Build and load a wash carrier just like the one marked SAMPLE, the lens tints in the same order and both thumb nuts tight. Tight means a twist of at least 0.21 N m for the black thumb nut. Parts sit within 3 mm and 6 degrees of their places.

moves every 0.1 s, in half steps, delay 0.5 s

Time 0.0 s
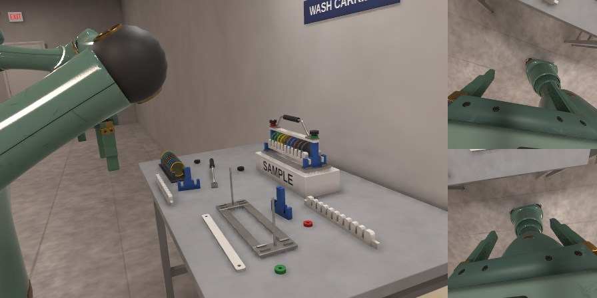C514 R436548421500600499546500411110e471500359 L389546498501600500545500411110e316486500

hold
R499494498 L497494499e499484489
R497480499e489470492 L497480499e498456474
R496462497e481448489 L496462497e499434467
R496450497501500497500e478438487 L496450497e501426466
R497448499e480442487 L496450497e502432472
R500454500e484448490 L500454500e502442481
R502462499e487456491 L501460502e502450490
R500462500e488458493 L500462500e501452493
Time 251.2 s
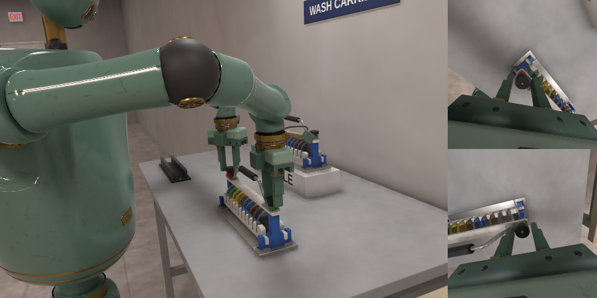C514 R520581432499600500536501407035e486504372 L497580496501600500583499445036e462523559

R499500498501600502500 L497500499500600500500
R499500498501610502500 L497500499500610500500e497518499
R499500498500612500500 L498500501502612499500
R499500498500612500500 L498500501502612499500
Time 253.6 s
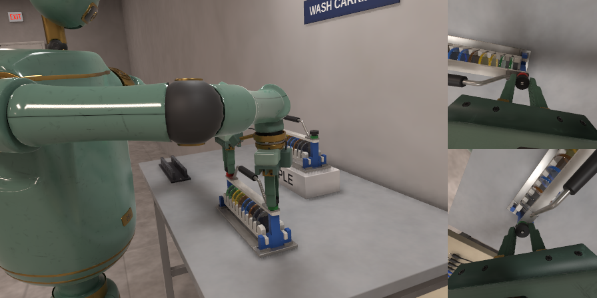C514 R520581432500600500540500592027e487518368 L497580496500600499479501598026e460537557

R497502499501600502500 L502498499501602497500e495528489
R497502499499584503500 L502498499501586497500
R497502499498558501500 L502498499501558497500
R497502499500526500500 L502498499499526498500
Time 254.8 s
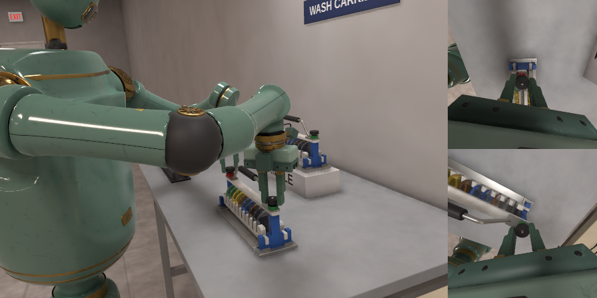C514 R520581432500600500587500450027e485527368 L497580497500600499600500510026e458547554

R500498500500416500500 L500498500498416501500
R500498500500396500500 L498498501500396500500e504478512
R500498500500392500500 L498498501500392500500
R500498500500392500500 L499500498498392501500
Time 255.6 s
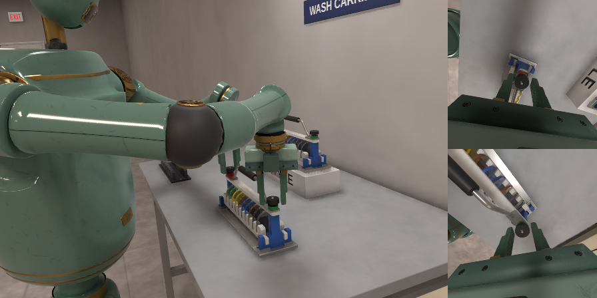C514 R520581432499600500600501500036e486524368 L497580496501600500582499558035e459543555

R500498500500392500500 L500500500498392501500
R499498498500392500500 L497500499498392501500
R500498500500392500500 L497498499500392500500
R500500500500394500500 L498498501500394500500
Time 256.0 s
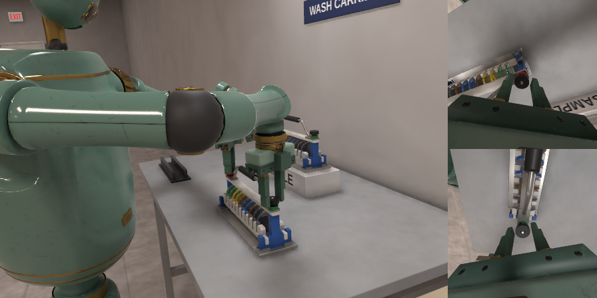C514 R520581432499600500570500572036e486519368 L497580496501600500515500599035e460538557

R498498501502394499500 L500500500500394500500
R499498498502394499500 L500500500498392501500
R499498498500392500500 L499498498498392501500
R500498500500392500500 L498498501500394500500
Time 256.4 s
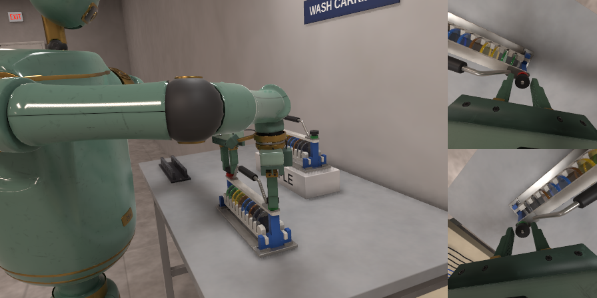C514 R520581432499600500497500600036e487516369 L497580496501600499440501580035e460535558

R500498500500392500500 L498498501500394500500
R500500500500394500500 L500500500498392501500
R497500499500394500500 L499500498498392501500
R498498501500392500500 L500498500500392500500
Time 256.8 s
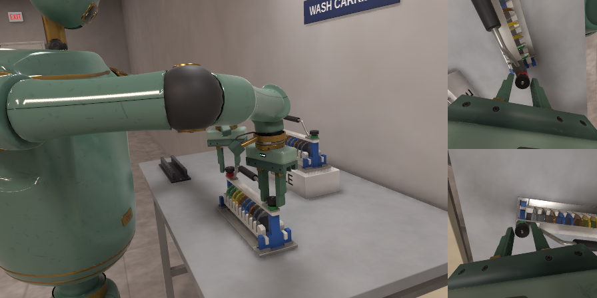C514 R520581432499600500427499568036e487512369 L497580496501600500401501513035e461532559

R498498501500392500500 L498498501500392500500
R500498500502392499500 L498498501500392500500
R500500500500392500500 L499498498497394499500e498496501
R499500498500392500500 L499500498497394499500
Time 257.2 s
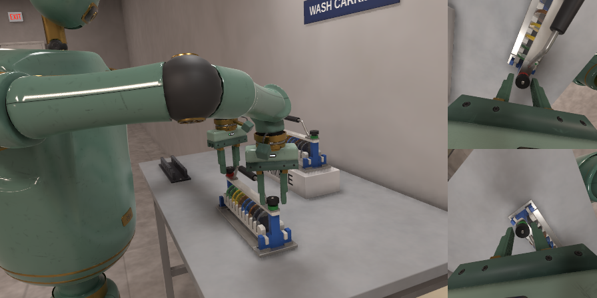C514 R520581432499600500400499495036e487509370 L497580496501600500422500438035e461529559

R500498500499392498500 L498500501500392500500
R499498498499394498500 L498498501500392500500
R500498500500400500500 L499498498498400501500
R498498501500436500500 L499500498498436501500
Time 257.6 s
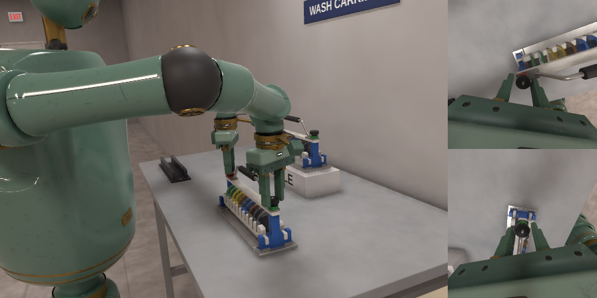C514 R520581432499600500434500425036e487506371 L497580497501600500490500400035e462526559

R498500501500478500500 L500500500500478500500
hold
R499500498500500500485 L500498500500500500485
hold
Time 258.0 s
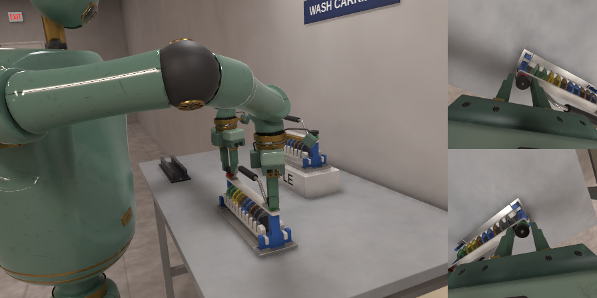C514 R520581432500600500508500400036e486504371 L497580497501600500564499423035e462524559

hold
hold
R499498498500508500493 L497498499500508500500
R499498498500546500504 L497498499500546500500
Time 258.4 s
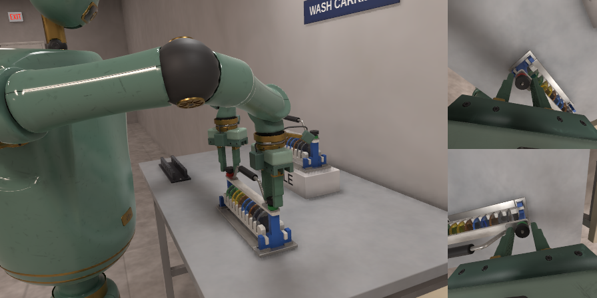C514 R520581432499600500536500407036e486504372 L498580496501600500583499444035e462524559

R499498498500586500500e502514495 L497498499500586500500
R499498498500606500500 L497498499502606499500
R499498498501612502500 L497498499502610499500
R499498498501612502500 L498498501500612500500
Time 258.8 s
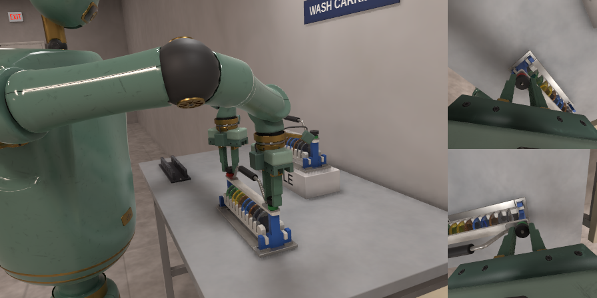C514 R520581432499600500535500406027e486504372 L498580496501600500583499444027e462524559

R499498498500612500500 L498498501500612500500
R499500498500610500500 L496498502502610499500
R499500498500610500500 L496498502502610499500
R499500498500610500500 L496498502502612499500
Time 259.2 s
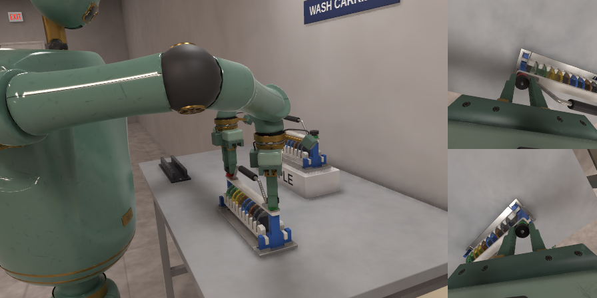C514 R520581432499600500474500403027e486506371 L498580496501600500535499406027e462525559

R499500498500612500500 L497498504502612499500
R499500498500612500500 L497498504502610499500
R500500500498610501500 L499498503504610498500
R500500500499610503500 L499498503504610498500e498520496
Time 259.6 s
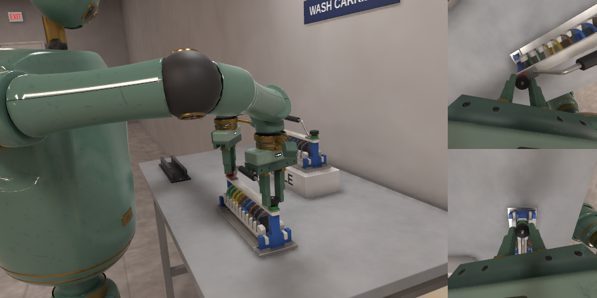C514 R520581432499600501411499454027e487508370 L498580496501600499455500411027e461527559

R500500500500612500500 L499498503502610499500
R499500498500612500500e499522494 L499498503502610499500
R499500498500612500500 L499498503502612499500
R500500500500610500500 L501498502501612497500
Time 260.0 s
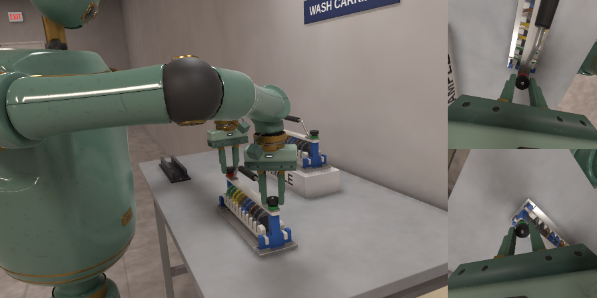C514 R520581432500600501403499524027e487510369 L497580496501600498407500463027e461530559

R500500500500610500500 L502498504501610497500
R500500500500612500500 L502498504501610497500
R499500498500612500500 L501498502501610497500
R499500498500610500500 L501498502501612497500e496522496
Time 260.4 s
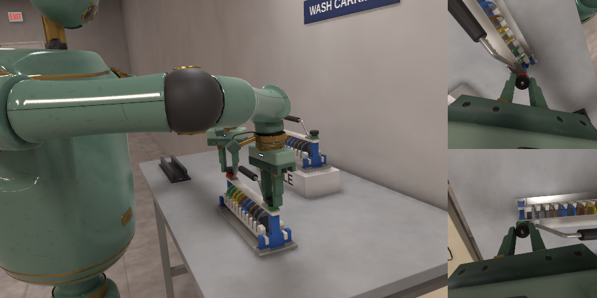C514 R520581432499600500461500592027e487513369 L497580496500600499415501552027e460533558

R499500498500610500500 L503498501501612497500
R499500498500610500500 L503498501501610497500
R499500498500612500500 L503498501501610497500
R499500498500612500500e496530500 L502498499501612497500e496528488
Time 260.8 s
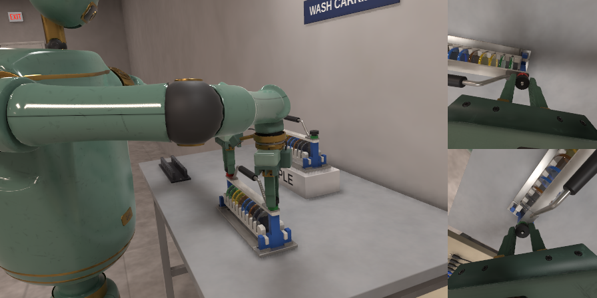C514 R520581432499600500540500591027e487517369 L497580496500600499479501598027e460536558

R499500498501608502500 L502498499501608497500
R499500498501592502500 L500498500501592497500
R497500499500572500500 L500498500501572497500
R497500499500542500500 L499498498501542497500
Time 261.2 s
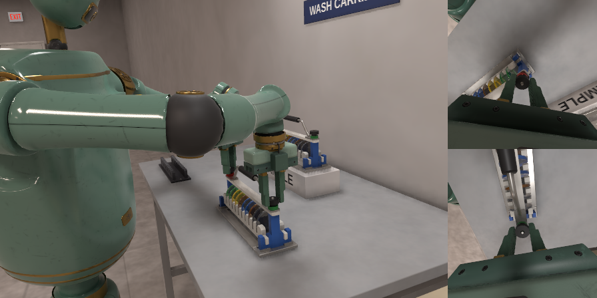C514 R520581432500600500594500533027e486521368 L497580496500600499558501581027e459540556

hold
hold
L499498498500500500500
hold
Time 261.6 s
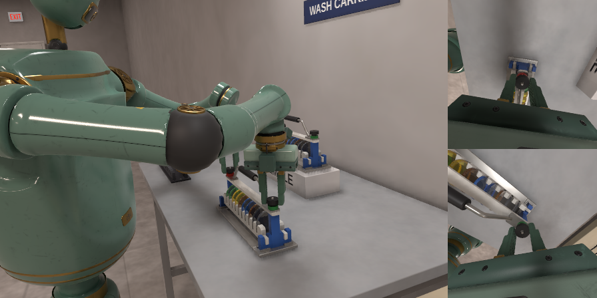C514 R520581432499600500592501461027e486526368 L497580497500600499598500522027e458545554

hold
R497500499500500500514 L499498498500500500514
R497500499500500500509 L499498498500500500509
hold
R499500498500498500500 L500500500
R500500500500492500500 L500500500500492500500
R498498501500456500500 L498500501500458500500
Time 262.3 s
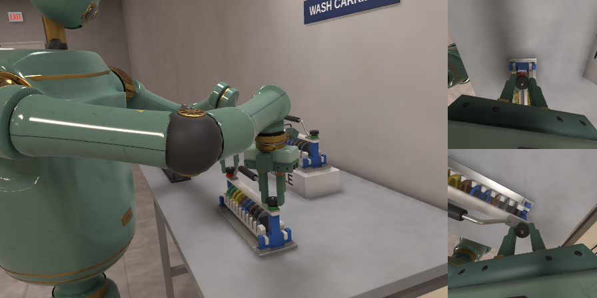C514 R520581432500600500587500450027e485528369 L497580497501600499600499510027e458546554

R498498501500416500500 L498498501500420500500e501486506
R500498500500396500500 L500498500500400500500
R500498500500392500500 L500500500498396501500
R500498500500392500500 L500500500498396501500
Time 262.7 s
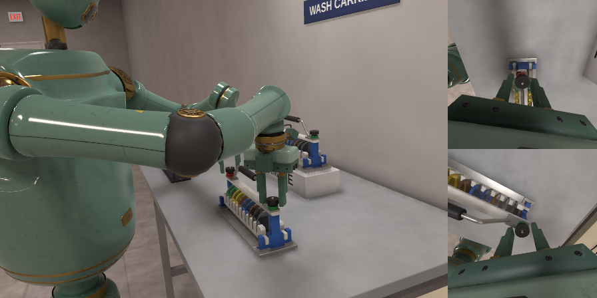C514 R520582432499600500587501450036e485528368 L497580496501600499600499510036e458546554

R498498501500392500500 L498498501500398500500
R500498500502394499500 L498498501500398500500
R499498498502392499500 L497498499499396498500
R499498498500392500500 L499498498500396500500e503488505
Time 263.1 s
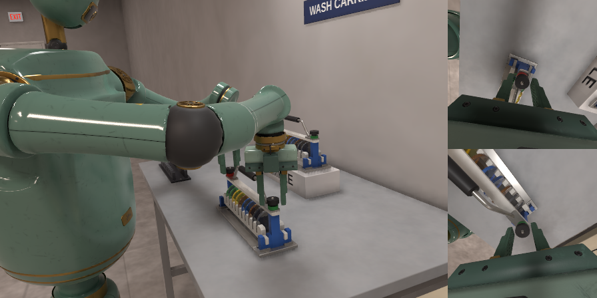C514 R520582432499600500600501499036e486524368 L497580496501600500583499556036e459543555

R498498501500394500500 L500498500498398501500
R500498500500394500500 L500500500498398501500
R500498500502392499500 L498500501500396500500
R500498500502392499500 L497498499500396500500
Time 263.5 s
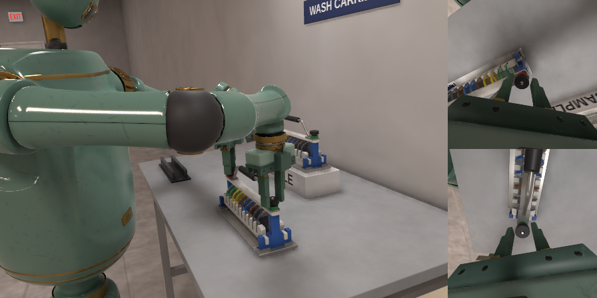C514 R520582432499600500570501572036e486519368 L498580496501600500521500598036e459538557

R499500498500392500500 L497498499500396500500
R500498500499394498500 L500500500498398501500
R498498501501392497500 L500500500498396501500
R498498501500392500500 L498498501500396500500
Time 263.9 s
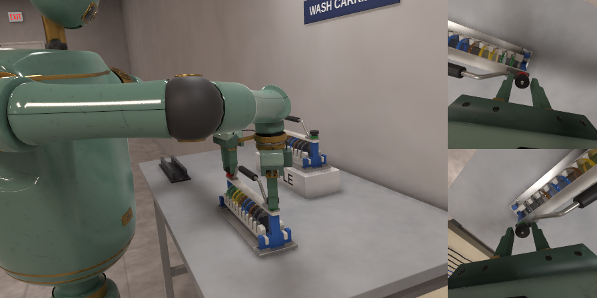C514 R520582432499600500498500600036e487515369 L498580496501600499447501585036e460535558

R499500498500394500500 L497498499500398500500
R499500498500394500500 L500500500498398501500
R500498500500392500500 L500500500498396501500e499496503
R498498501500392500500 L498498501500396500500
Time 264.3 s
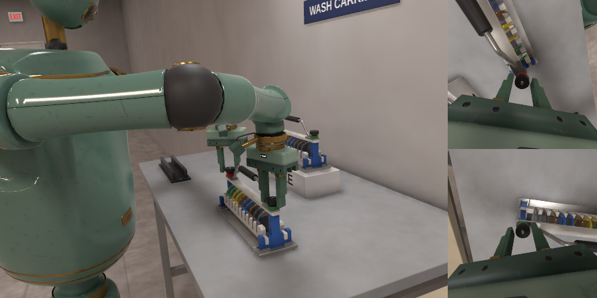C514 R520582432499600500427500568036e487511369 L497580496501600500403501524036e460532559

R498498501500392500500 L497498499500396500500
R500498500500392500500 L500498500500396500500
R500500500500392500500 L500500500498396501500
R500500500500392500500 L500500500498398501500
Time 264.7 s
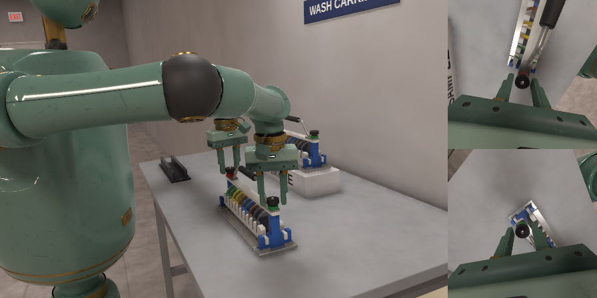C514 R520582432500600500400500495036e487508370 L497580496501600500414501450036e461529559

R499498498500400500500 L499498498500404500500
R499498498500438500500 L497498499500440500500
R500498500500478500500 L497498499499478498500
hold
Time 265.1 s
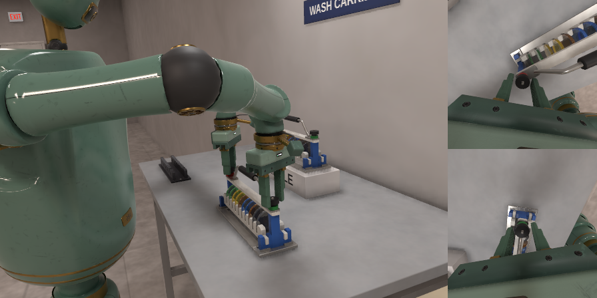C514 R520582432499600500434499425036e487506371 L497580496501600500473500404036e461527559

R498498501500500500464 L500500500500500500464
hold
hold
hold
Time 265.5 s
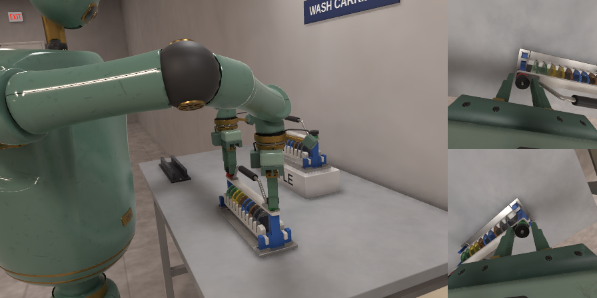C514 R520582432499600500494500400036e486505371 L497580496501600500536500407036e462525559

R499500498500508500500 L498500501500508500500
R499500498500544500500 L498500501500542500500
R499500498500582500500e501512493 L498500501500578500500
R499500498500600500500 L498500501502596499500
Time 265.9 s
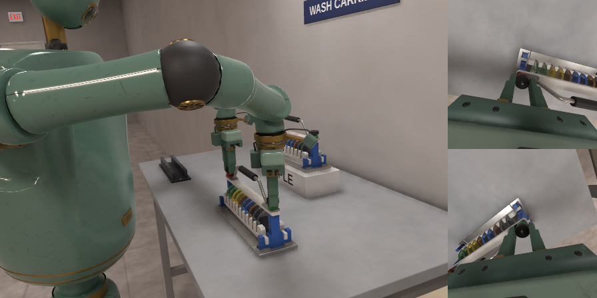C514 R520581432499600500496500400027e486504372 L497580496501600499537499407027e462525559

R499500498500606500500 L498500501502600499500
R499500498500606500500 L498500501502600499500
R499500498500606500500 L498500501502602499500
R499500498500606500500 L498498501502602499500
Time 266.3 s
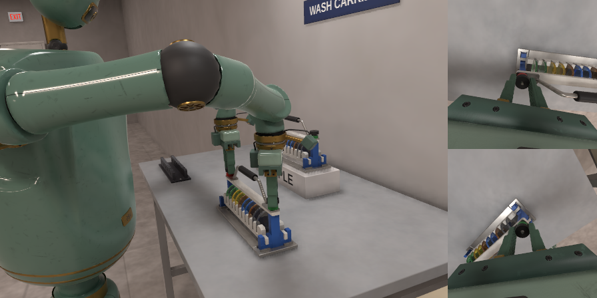C514 R520581432499600500475500403027e486505372 L497580496501600499518499402027e461525559

R500500500500606500500 L498498501502600499500
R500500500500604500500 L500498500502600499500
R500500500501604502500e500520496 L500498500504600498500
R500500500501606502500 L500498500504600498500e498518496
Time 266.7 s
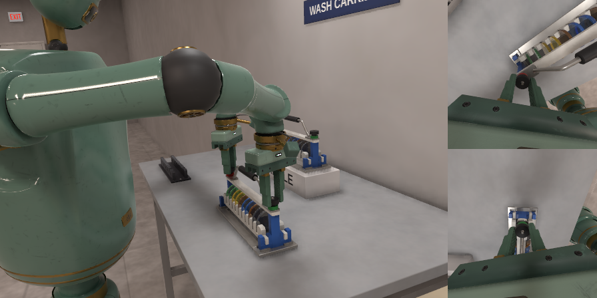C514 R520581432499600500414499449027e487507370 L497580496501600499447500415027e461527559

R500500500500606500500 L500498500502600499500
R500500500500604500500 L500498500501600497500
R500500500500604500500 L500498500501600497500
R500500500500606500500 L500498500501600497500
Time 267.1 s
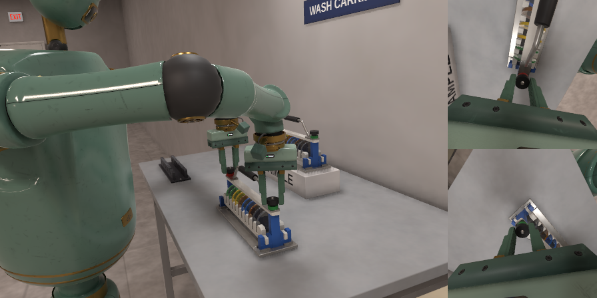C514 R520581432500600500403500524027e487509370 L497580496500600499404500474027e461529559

R500500500500606500500 L500498500500600500500
R499500498500606500500 L500498500500600500500
R499500498500606500500 L500498500501600497500
R499500498500606500500 L497498499501602497500e496522496
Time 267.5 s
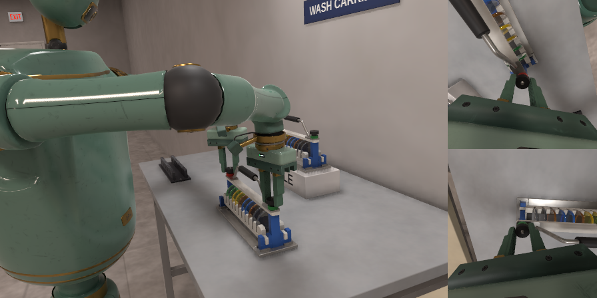C514 R519581432499600500447500585027e487512369 L497580496501600500411501546027e460533558

R499500498500602500500 L497498499502598499500
R497500499500580500500 L497498499500576500500
R497500499500552500500 L498498501500548500500
R497500499500526500500 L498498501500526500500
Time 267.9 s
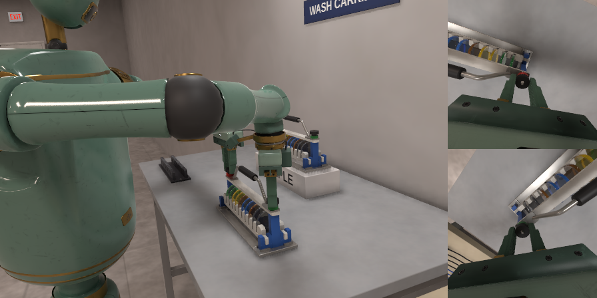C514 R520581432499600500522500597027e487515369 L498580496501600500465501594027e460535558

hold
hold
R497500499500502500515 L498498501500502500515
R497500499500502500514 L498498501500502500514
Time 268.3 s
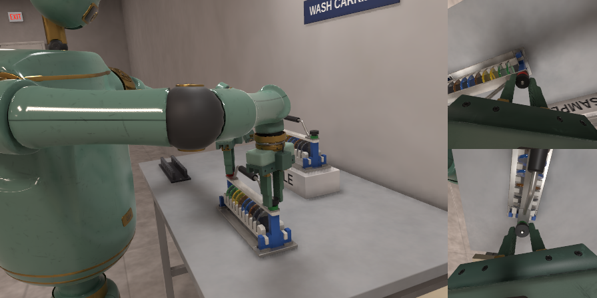C514 R520581432500600500576500565026e487519368 L498580496501600499524500597026e459539557

hold
hold
R500496500 L500496500
R500480500 L499482498
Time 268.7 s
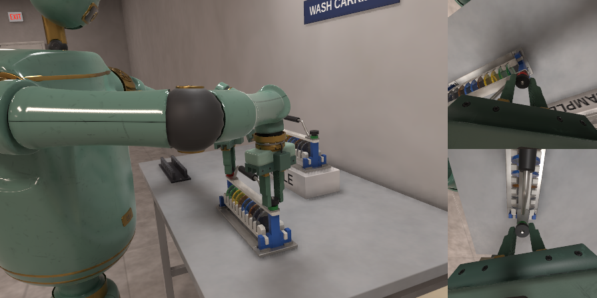C514 R520581432500600500580500560031e486519368 L498580496501600499531500595026e459539557

R497460499e500484496 L496462502
R489438487 L492438515
R482424473 L488424530
R476420465 L485420537
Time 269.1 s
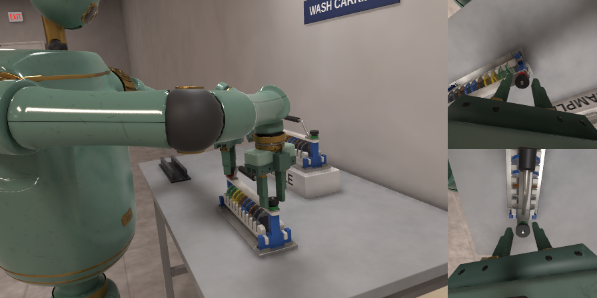C514 R520582432500600500580500559040e486519368 L497580496501600499531500595040e459539557

R474426461 L484426539503500501500
R480442468 L486444534
R487462478 L492464524
R493480490 L495480513
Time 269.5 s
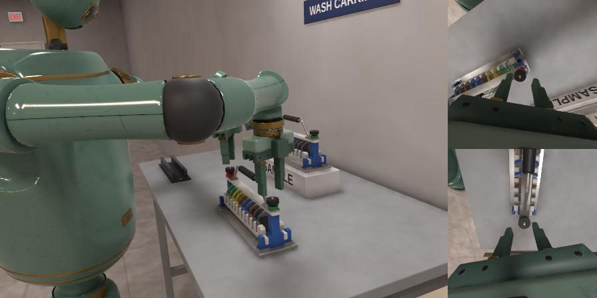C514 R519572430500600500580500559040e486516366 L497570499501600499531501595040e460534558

hold
hold
hold
hold
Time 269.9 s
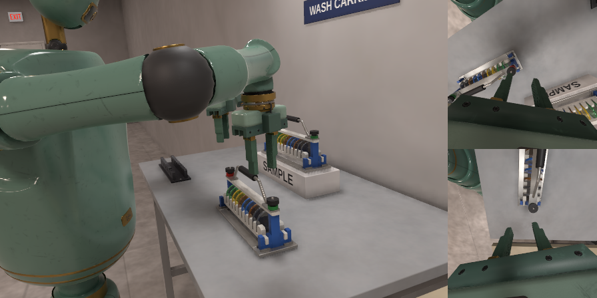C514 R514558423500600500580500559040e485506358 L493557506502600500531500595040e455523563

hold
hold
hold
hold
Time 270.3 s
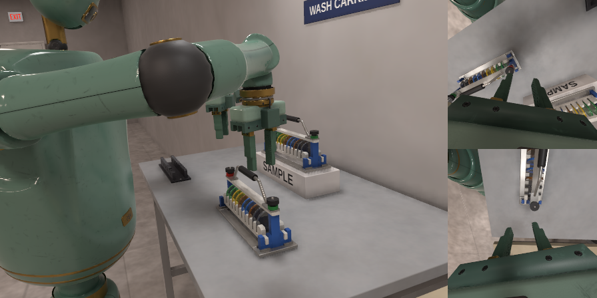C514 R514556423500600500580500559040e484505356 L493555507501600500531500595040e454522564

hold
hold
hold
hold
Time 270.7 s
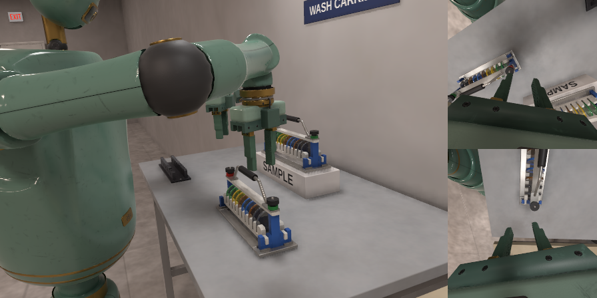C514 R514556423500600500580500559040e484505356 L493555507501600500531500595040e454522564

hold
hold
hold
hold
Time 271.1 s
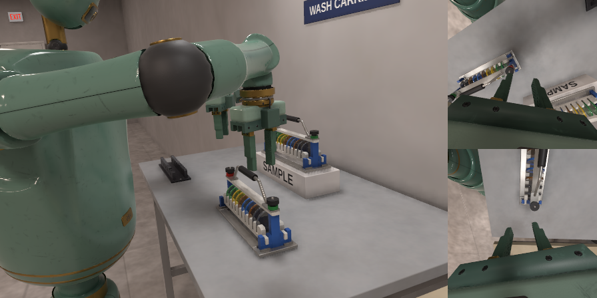C514 R514556423500600500580500559040e484505356 L493555507501600500531500595040e454522564

done
